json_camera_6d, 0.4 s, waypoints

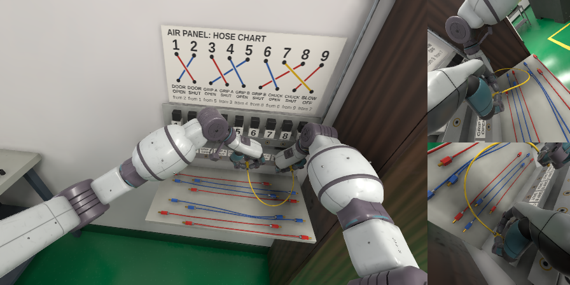R 333 108 848, 46 38 80, -89 20 41, 0, tips 28 44 135, 31 70 136, 9 56 78. L 128 94 746, 8 64 76, -100 7 4, 0, tips 24 -44 134, 27 -72 135, 9 -56 80. Base. Camera 708, 4 -78 -63
{"right": {"position": [0.333, 0.108, 0.848], "rotation": [0.003, 0.904, -0.428, -0.889, 0.198, 0.413], "gripper": 0.000, "thumb": [0.028, 0.044, 0.135], "index": [0.031, 0.070, 0.136], "middle": [0.009, 0.056, 0.078]}, "left": {"position": [0.128, 0.094, 0.746], "rotation": [0.033, 0.761, -0.648, -0.996, 0.075, 0.038], "gripper": 0.000, "thumb": [0.024, -0.044, 0.134], "index": [0.027, -0.072, 0.135], "middle": [0.009, -0.056, 0.080]}, "base": [0.000, 0.000, 0.000]}

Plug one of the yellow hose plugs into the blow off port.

{"right": {"position": [0.331, 0.111, 0.842], "rotation": [-0.031, 0.880, -0.475, -0.884, 0.197, 0.423], "gripper": 0.002, "thumb": [0.028, 0.042, 0.135], "index": [0.032, 0.073, 0.136], "middle": [0.009, 0.056, 0.079]}, "left": {"position": [0.127, 0.094, 0.748], "rotation": [0.033, 0.760, -0.650, -0.996, 0.075, 0.038], "gripper": 0.000, "thumb": [0.024, -0.048, 0.132], "index": [0.028, -0.068, 0.133], "middle": [0.009, -0.056, 0.080]}, "base": [0.000, 0.000, 0.001]}
